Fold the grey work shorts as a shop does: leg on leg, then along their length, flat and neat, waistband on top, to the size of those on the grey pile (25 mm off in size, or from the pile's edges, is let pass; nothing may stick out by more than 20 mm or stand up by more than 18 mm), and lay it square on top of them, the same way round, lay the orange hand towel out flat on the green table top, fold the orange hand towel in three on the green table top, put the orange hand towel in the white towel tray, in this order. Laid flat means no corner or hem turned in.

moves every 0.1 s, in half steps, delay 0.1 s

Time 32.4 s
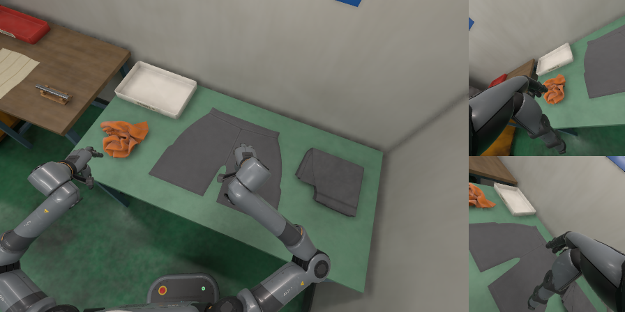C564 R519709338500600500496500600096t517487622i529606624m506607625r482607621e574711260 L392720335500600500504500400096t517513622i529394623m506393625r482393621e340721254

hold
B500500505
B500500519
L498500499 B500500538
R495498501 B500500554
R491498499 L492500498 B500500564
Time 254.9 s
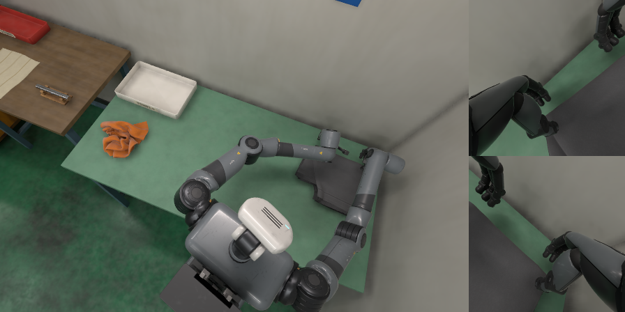C564 R676771376499600497528503596044t517516624i526577624m506577624r485578621e620732282 L630770397499600497452497412044t517484624i526423624m506422624r485423621e527717360

R495470485508500498500 L491470488509500496500
R493470480508500498500 L487470483509500496500
R491470476508500498500 L486470480507500495500
R490470473510500499500 L483470478507500495500
R488470472508500498500 L482470476506500497500e475486520
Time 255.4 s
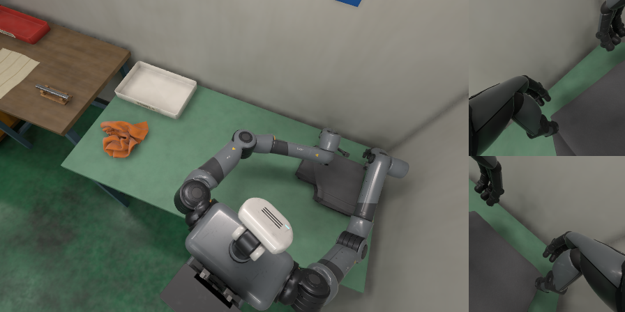C564 R674764372502600505528495596044t517516624i526577624m506577624r485578621e623739272 L627763393503600504452505412044t517484624i526423624m506422624r485423621e520715366

R490468469508500498500 L480468475506500497500
R489468468507500500500 L478468474506500497500
R489468468507500500500 L478468471506500497500
R489470471505500499500 L480470475506500497500
R492482482503500499500 L488480484
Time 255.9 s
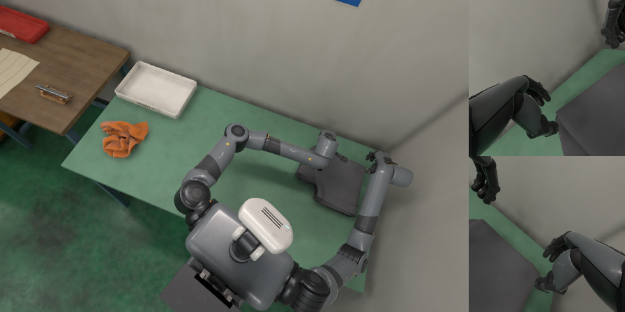C564 R671755364504599512528487595044t517516624i526577624m506577624r485578621e624745263 L621754386507599511453513413044t517484624i526423624m506422624r485423621e514713371

R497494494
hold
hold
L498500499
hold
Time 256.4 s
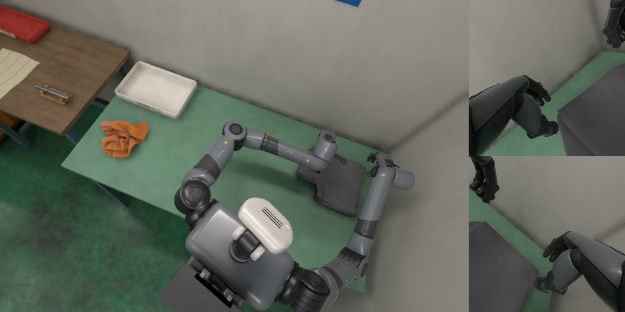C564 R671754363504599513528487595044t517516624i526577624m506577624r485578621e624745262 L620753385507599512453514413044t517484624i526423624m506422624r485423621e513713371

hold
R500498500
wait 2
L500500500
hold
R501500498 L501500498 B497500501
B488500501
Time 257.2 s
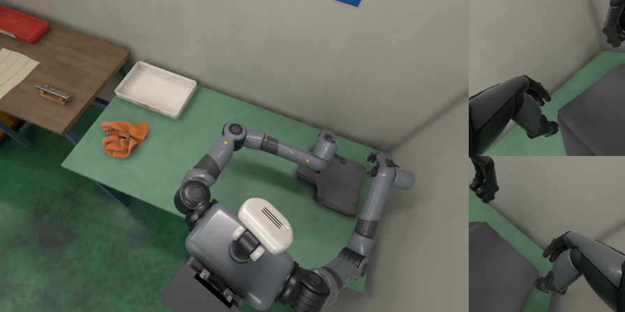C564 R671753363504599513528487595044t517516624i526577624m506577624r485578621e624745262 L620753385507599512453514413044t517484624i526423624m506422624r485423621e513713371

B474500500
B461500500
R492490491503500499500 B451500500
B444500500
R496496495 B438500500
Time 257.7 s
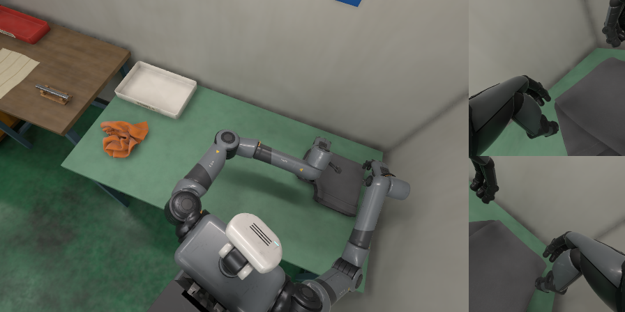C564 R659753348504599513528486595044t517516624i526577624m506577624r485578621e611745245 L609753370507599512453514413044t517484624i526423624m506422624r485423621e500713353

B437500501
B439500501
B444500501
B451500500
B462500500
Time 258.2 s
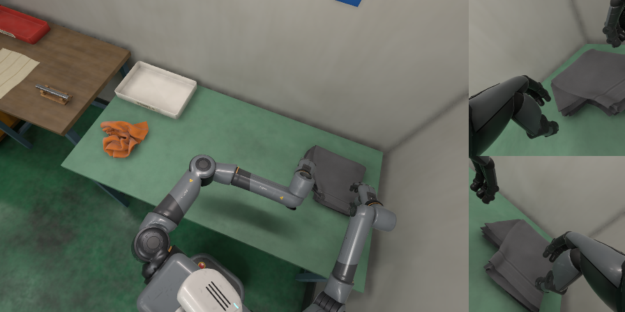C564 R638753320504599514528486595044t517516624i526577624m506577624r485578621e592745220 L587752342507599512453514413044t517484624i526423624m506422624r485423621e481713328

B475500500
B488500500
hold
hold
hold
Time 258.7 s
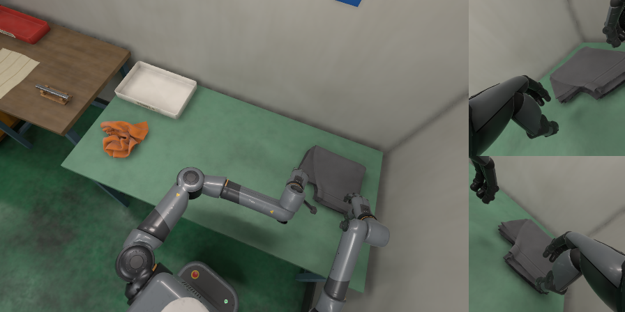C564 R634753315504599513528486595044t517516624i526577624m506577624r485578621e588745214 L584753337507599512453514413044t517484624i526423624m506422624r485423621e477713323

hold
R504498498500502500500 L506498494500504500500
R510502499 L516500493500508500500
R514506499497502501500 L524502491499510502500
R515508497497504501500 L527500490499510502500
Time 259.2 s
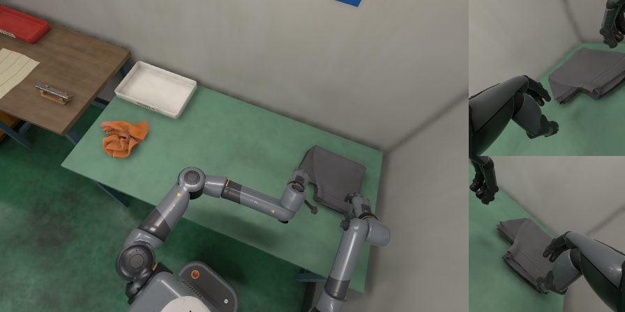C564 R636754315504599512529487595044t517516624i526577624m506577624r485578621e588744215 L587753336507599511449513415044t517484624i526423624m506422624r485423621e479713322

R518508497497506501500 L530500488499514502500
R520508498497506501500 L533500487499516502500
R523510497497506501500 L539502485500518500500
R524514495497508501500 L542506483497522501500
R525518496497510501500 L545508482497526501500
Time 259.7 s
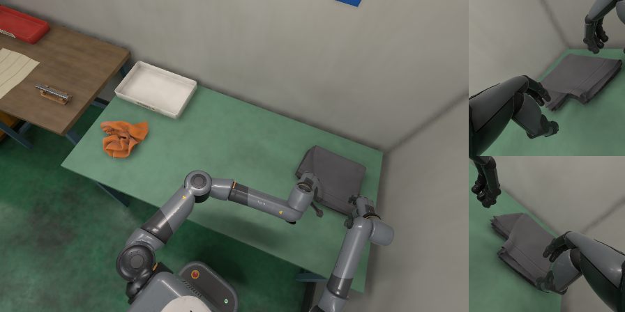C564 R642757314503599510535490593044t517516624i526577624m506577624r485578621e589743216 L596754332507599509436511424044t517484624i526423624m506422624r485423621e485712318

R524520498495510501500 L546508485499528502500
R519524499495510501500 L543512486499530502500
R513526501495510501500 L540516486497530501500
R509530501 L534518490497530501500e521494484
R504530500500504500500 L530520492499532502500e519496483
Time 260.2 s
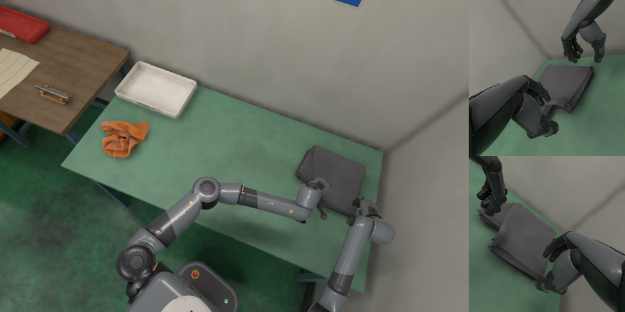C564 R647764313502600505543494590044t517516624i526577624m506577624r485578621e588742218 L608758328506600505417508445044t517484624i526423624m506422624r485423621e492712312

R503534499500502500500 L524522495499530502500
R503534499 L516526496496528502500
R502530501 L510526499497522501500
R499528502 L507530500499516502500
R498524499 L503540502
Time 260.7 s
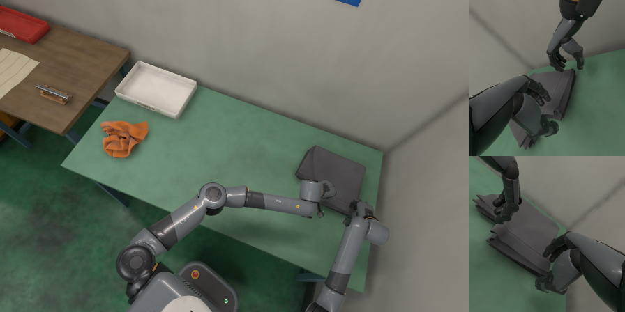C564 R647771313502600505543495590044t517516624i526577624m506577624r485578621e587744218 L612764327505600502407506464044t517484624i526423624m506422624r485423621e496714308

R498520499 L502546501
R501516498 L502542501
R500514500 L500534500
R500512500 L499526502
R500508500 L500520500
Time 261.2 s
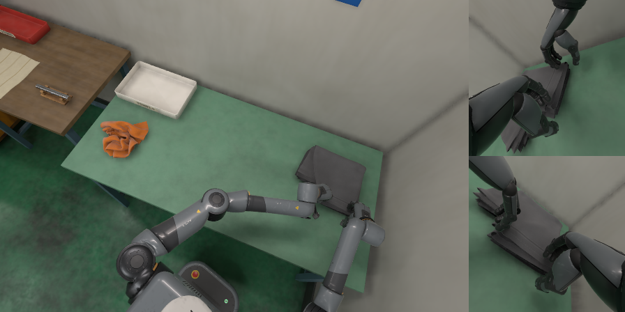C564 R647777313502600505543495590044t517516624i526577624m506577624r485578621e586746217 L612775327505600502406505466044t517484624i526423624m506422624r485423621e498719305

R500504500 L500512500
hold
hold
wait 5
R500500500 L498500499
R500504500 L498504499
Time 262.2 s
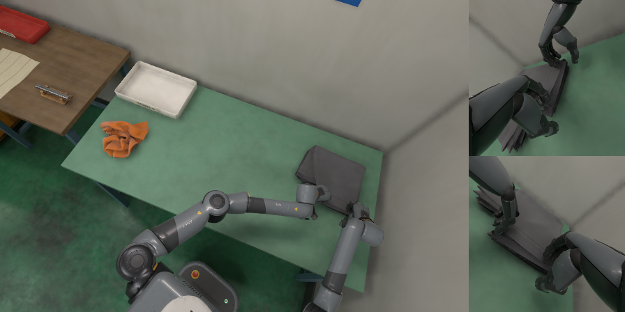C564 R647777313502600505543494590044t517516624i526577624m506577624r485578621e586746217 L612776327505600502406505466044t517484624i526423624m506422624r485423621e498719305

R500506500 L500508500
R500508500 L500508500
R500508500 L501508498
R499508502 L501506498
R499506502 L500506500
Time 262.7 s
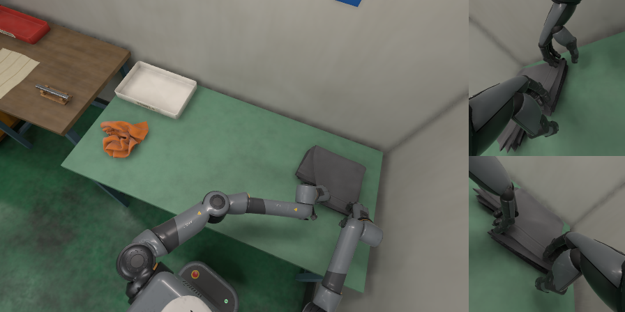C564 R647779313502600505543495590044t517516624i526577624m506577624r485578621e585746217 L612778327505600502406505466044t517484624i526423624m506422624r485423621e499720304

R500506500 L500508500
R500508500 L500508500m500500501
R500508500 L500506500
R500508500 L500506500
R497508501 L500508500
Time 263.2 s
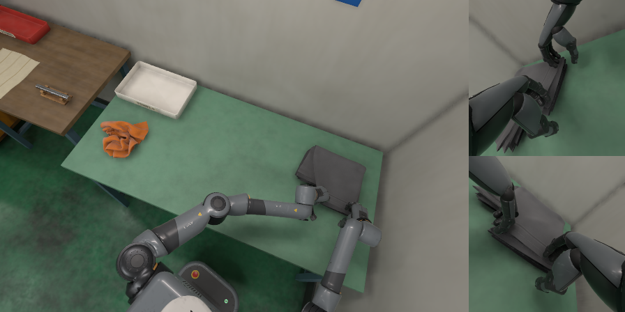C564 R647781313502600505543494590044t517516624i526577624m506577624r485577621e585747218 L613780327505600502406505466044t517484624i526423624m506423625r485423621e499721303

R497508501 L500508500
R500508500 L500508500m500501500
hold
R500506500 L500506500
hold
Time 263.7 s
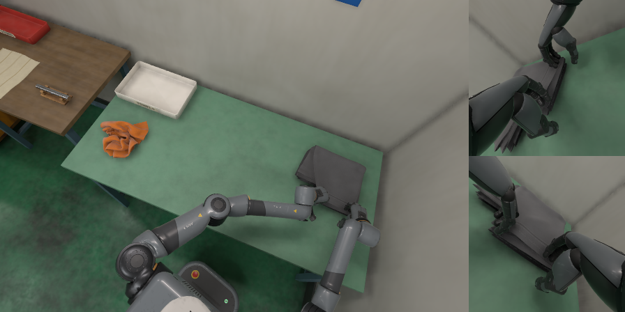C564 R647782313503600506543494590044t517516624i526577624m506577624r485577621e585747218 L613781327505600503406506466044t517484624i526423624m506423625r485423621e499722302

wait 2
R502508501i500501501 L500506500
R502510501 L500508500m500499500
R500512500m500500501r500499500 L500510500
hold
R502512501 L500510500
R502514501 L500512500
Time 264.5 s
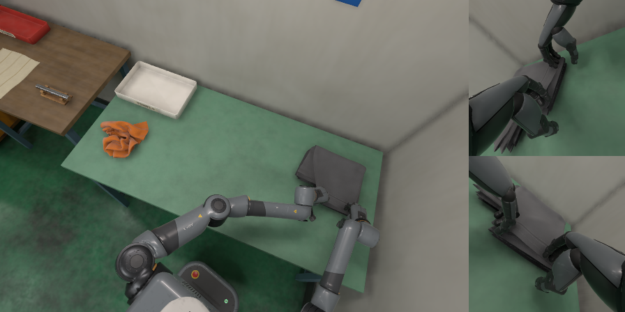C564 R647782314503600506543493590043t517516624i526576625m506577625r485577621e585747218 L613782327506600503406506466044t517484624i526423624m506423624r485423621e499722302

Ri500502500
L500512500m500500501
R500516500i500503500
L500514500m500500502
Rr500501500
R502516501i500503500 Lm500499502
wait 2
R502508501 L499506502
R502498501m500501500 L499496502
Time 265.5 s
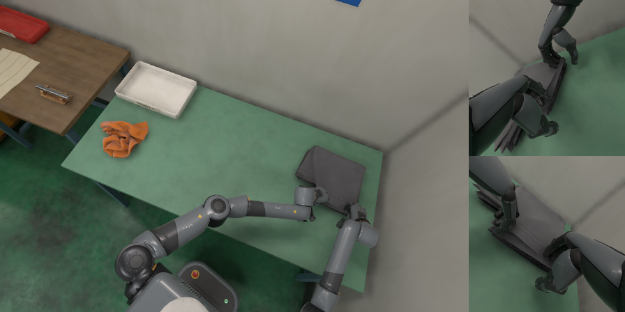C564 R647782313503600506543493590045t517516624i526577625m506577625r485577621e585747218 L613781327506600503406507466044t517484624i526423624m506423625r485423621e499722302

R502484501 L502480501
R500468500 L499464502
R499454497i500499500 L493452500m500499500
R498450496 L487450499m500500499
R497452494i500498500m500499500 L479454500
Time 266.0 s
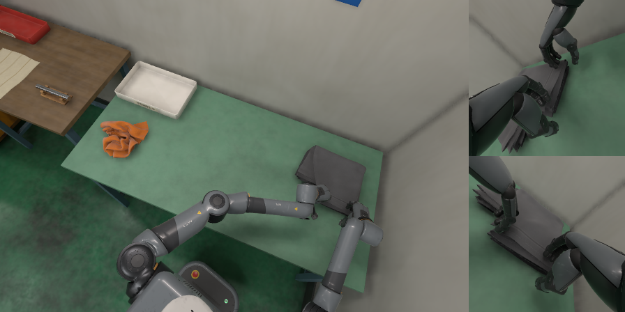C564 R647775313502600505543494590045t517516624i526578625m506578625r485578621e586745218 L612774327505600502406505466044t517484624i526423624m506422626r485423621e496718307

R496460491 L474464501
R498472492 L476474502
R497482494 L481482501
R498490496 L489492498
hold
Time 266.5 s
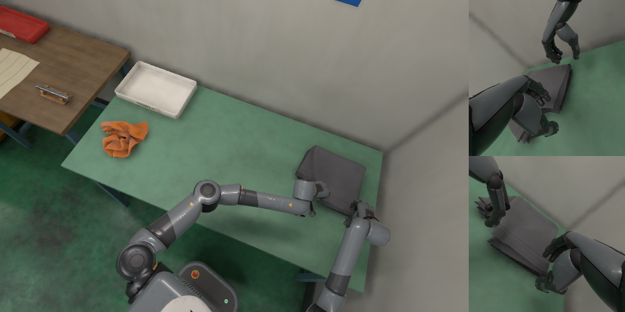C564 R646767312502600505543494590044t517516624i526577625m506577625r485578621e588744216 L606766328505600502406505466044t517484624i526423624m506423625r485423621e490717313

R501500498
hold
hold
hold
B503500500
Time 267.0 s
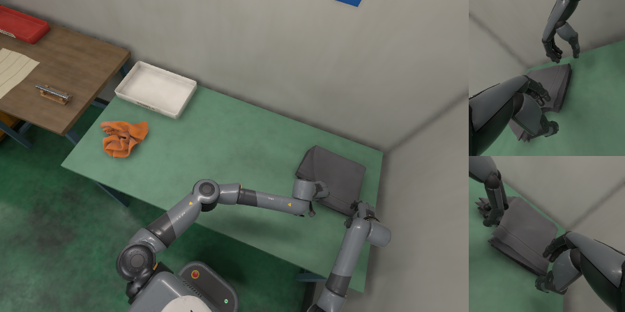C564 R646767311502600505543494590044t517516624i526577625m506577625r485578621e588744216 L606766328505600502406505466044t517484624i526423624m506423625r485423621e490717313

B512500500
B526500500
B538500501
B548500501
B554500501
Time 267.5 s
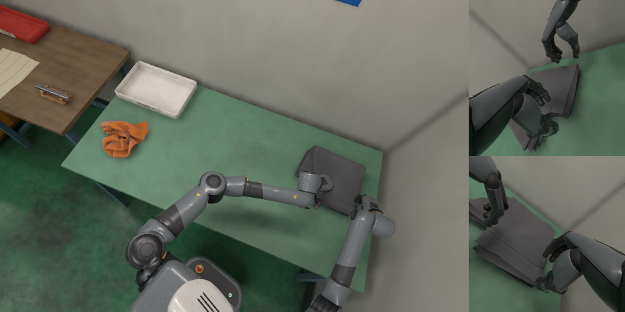C564 R657767326502600505543494590044t517516624i526577625m506577625r485578621e597744228 L617766342505600502406505466044t517484624i526423624m506423625r485423621e499717326

B556500500
B554500501
B549500501
B540500500
B529500500
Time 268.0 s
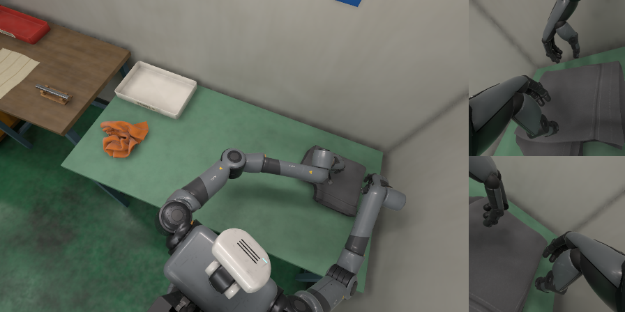C564 R672768346502600505543495590044t517516624i526577625m506577625r485578621e613744250 L631767362504600502406505465044t517484624i526423624m506423625r485423621e515717347

B515500500
hold
L495492493501500498500
hold
hold
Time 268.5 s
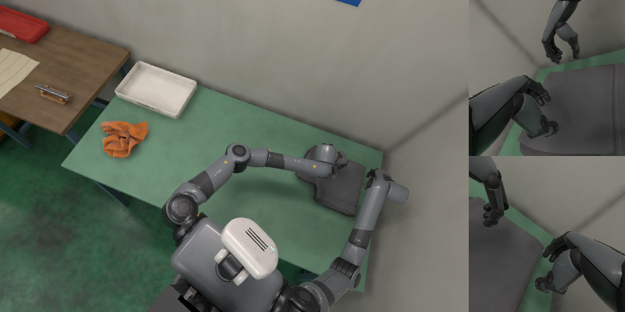C564 R673766348502600505543494590044t517516624i526577625m506577625r485578621e615744253 L633765364505600502406506465044t517484624i526423624m506423625r485423621e517717350

hold
hold
L498498499
hold
hold
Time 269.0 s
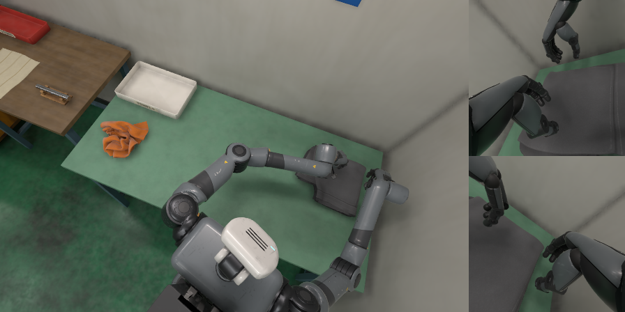C564 R674767349502600505543494590044t517516624i526577625m506577625r485578621e615744253 L633766365505600502406506465044t517484624i526423624m506423625r485423621e517717350

L499500502
R499500506 L493498500500498500500
R498500511 L486494501
R498498515497498501500 L477490503500496500500
R496500519 L472490504500494500500
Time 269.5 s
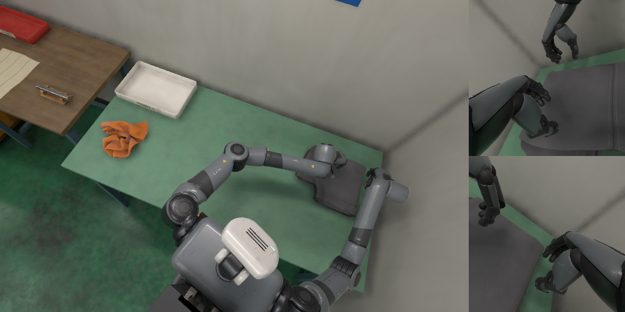C564 R674767351502600504543496590044t517516624i526577625m506577625r485578621e615743255 L630764365505600502407506463044t517484624i526423624m506423625r485423621e514717353

R496500523 L467488504500494500500
R495500525497500501500 L463484504500492500500
R495498529497498501500 L454482503499490502500
R493500533497498501500 L447482504499490502500
R491500536497498501500 L441478505499490502500
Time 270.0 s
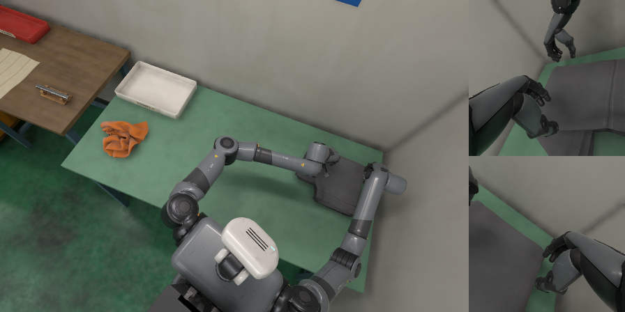C564 R672767359501600501541498591044t517516624i526577625m506577625r485578621e614738263 L618760366505600503411506455044t517484624i526423624m506423625r485423621e504717359

R489500535497498501500 L439476506500488500500
R484508535497496501500 L437476505500486500500e445488523
R481514533 L437476505499486502500
R482518527500496500500 L440480504499488502500
R485522517500496500500 L442482503499488502500
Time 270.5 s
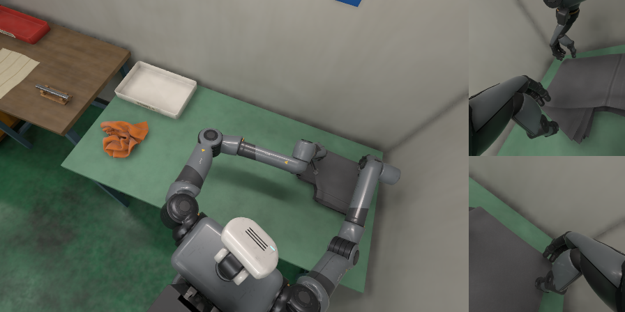C564 R668770367500600500539501592044t517516624i526577625m506577625r485578621e611733271 L603754368505600503416506446044t517484624i526423624m506423625r485423621e489715365

R493522508 L450484503499488502500
R496524502 L457486503499488502500
R500522500 L467490501499490502500
R501518498 L471492502500492500500
R501514498 L476494502500494500500
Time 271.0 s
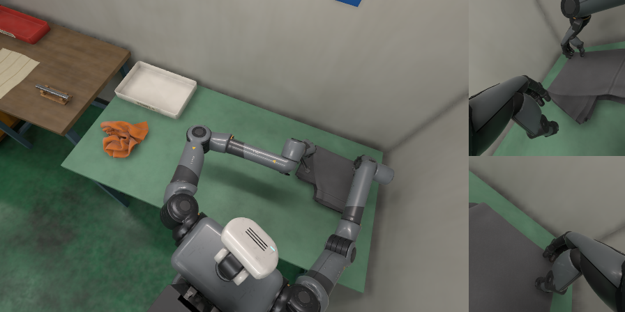C564 R668776368500600500538500592044t517516624i526577625m506577625r485578621e610735272 L592751369505600503422506438044t517484624i526423624m506423625r485423621e480715367

R500512500 L481496501499496502500
R500508500 L490496501499496502500
hold
hold
hold
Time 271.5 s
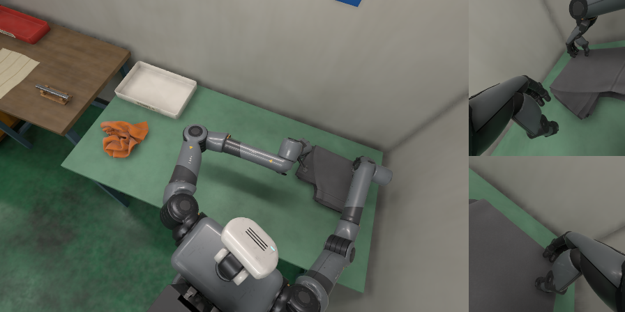C564 R668778368500600500538500592044t517516624i526577625m506577625r485578621e609735272 L589750369504600503424505436044t517484624i526423624m506423625r485423621e478714367

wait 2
R500502500
R500506500
R500508500
R500508500
R500508500
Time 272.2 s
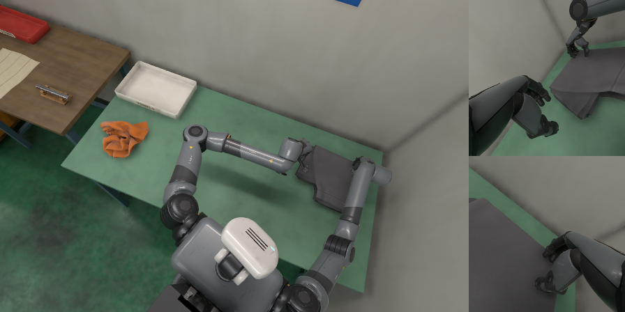C564 R668779368500600500538500592044t517516624i526577625m506577625r485578621e609735272 L589750369504600503424505436044t517484624i526423624m506423625r485423621e478714367

R500508500
R498508499
Rm500501500
R501506498
R501508498
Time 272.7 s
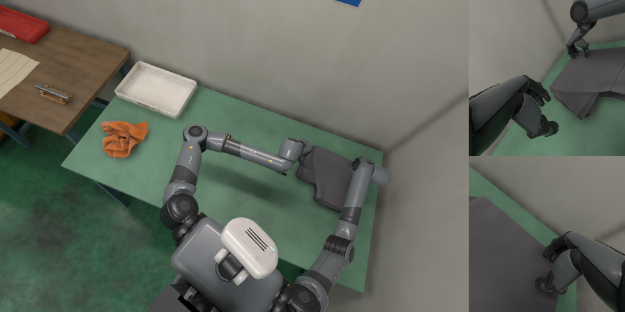C564 R668780368500600500538500593044t517516624i526577625m506577624r485578621e609736272 L589750369504600503424505436044t517484624i526423624m506423625r485423621e478714367

R500510500r500499500
hold
hold
R500510500
R500512500
hold
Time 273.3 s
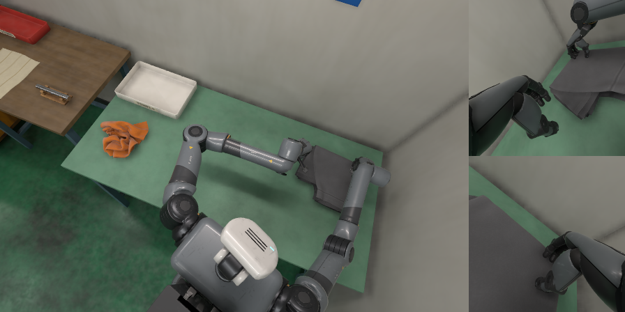C564 R668780368500600501538499593044t517516624i526577625m506577624r485577621e609736272 L589750369504600503424505436044t517484624i526423624m506423625r485423621e478714367

hold
L502502501
hold
Rt500501500
Ri500501500
R501506498m500500501 L499500502
R501496498 L493500505500498500500
R500484500 L485502505500494500500
R500472500 L480500507500492500500
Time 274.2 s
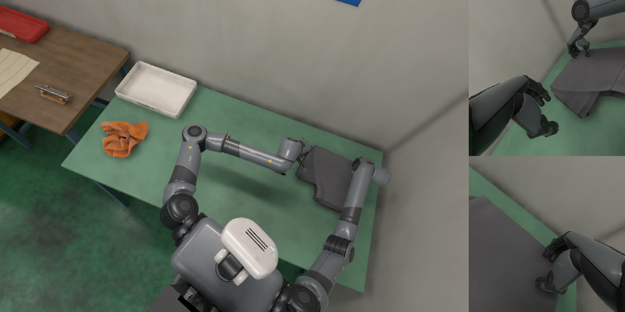C564 R668778368500600500538500593044t517517624i526577625m506577625r485577621e609735272 L587750370504600503425505434044t517484624i526423624m506423625r485423621e477715368

R497462498500498500500 L474498508500492500500
R491450495501498498500 L468498511500492500500
R482444487503500499500m500500499 L462498513500492500500e467492501
R468442479503500499500 L458498517502492501500e462488501
R456444472503500499500 L453500517502492501500
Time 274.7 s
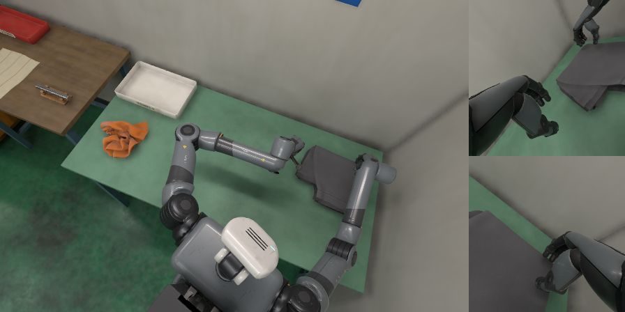C564 R664766366501600502537498593044t517517624i526577625m506577624r485577621e611738267 L579750373504600504430505429044t517484624i526423624m506423625r485423621e469713368

R454450468503500499500 L450500517500492500500
R449456464 L449498519500492500500
R448462463 L452498518499492502500
R449470464500500500500 L458500517499492502500
R451478465 L461502515500492500500
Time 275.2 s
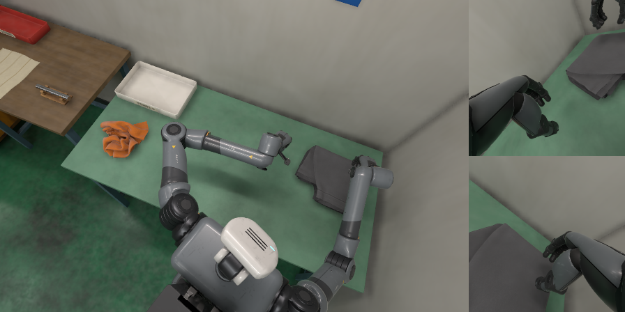C564 R649754356502600504537496593044t517517624i526577625m506577624r485577621e612746258 L565750379503600504436505423044t517484624i526423624m506423625r485423621e457712367

R456484468 L467500513500494500500
R463488472 L473498510500496500500
R470494476 L479500508500496500500
R476496481502498501500 L484500507
R484498488 L489500503499498502500
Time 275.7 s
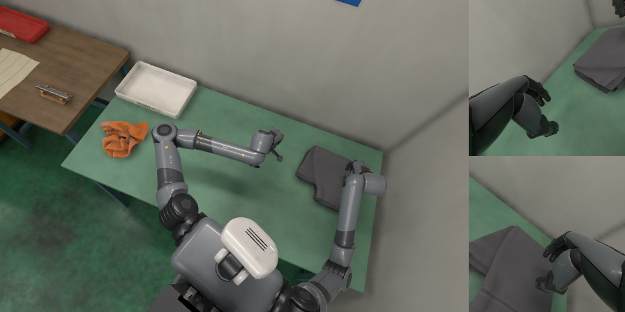C564 R641752350502600504537495593044t517517624i526577625m506577624r485577621e610751252 L559750381504600504439506421044t517484624i526423624m506423625r485423621e450710365

L495500501
R498500499
hold
hold
B500500501
B500500505
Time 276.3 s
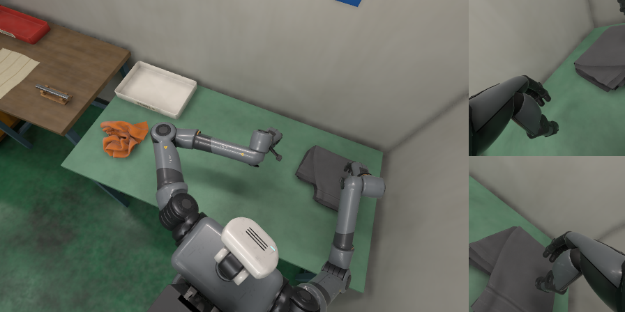C564 R640752349502600504537495593044t517517624i526577625m506577624r485577621e610752251 L558750381503600504440505420044t517484624i526423624m506423625r485423621e450710365

B500500511
B500500518
B500500523
R497498501 L497500501 B500500528
L497500501 B500500533
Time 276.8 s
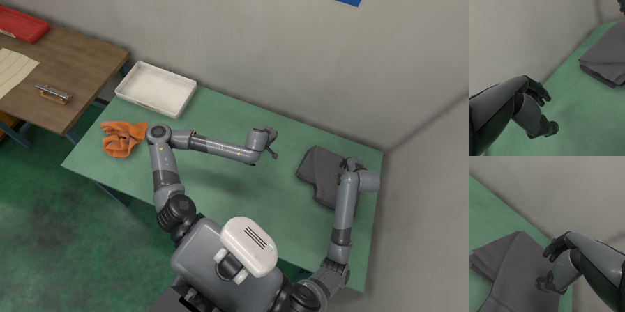C564 R632752358501600505530495595044t517517624i526577625m506577624r485577621e609752259 L549750385502600504445505417044t517484624i526423624m506423625r485423621e442710362

R499500502 B500500538
R499500502 B500500543
L497500501 B500500548
B500500553
B500500557
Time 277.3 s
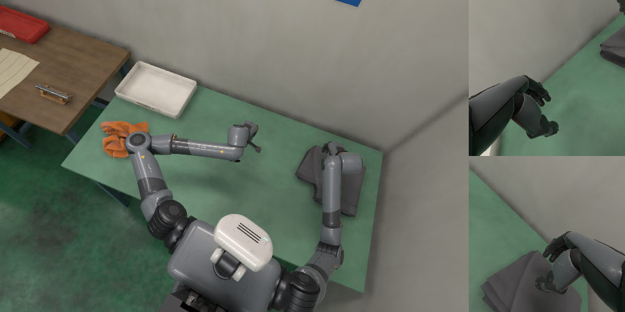C564 R615752376501600505516495599044t517517624i526577625m506577624r485577621e605752277 L528750391502600504458505409044t517484624i526423624m506423625r485423621e423710350

R497500501 B500500561
B500500565
B500500569
R498498499 B500500572
B500500575
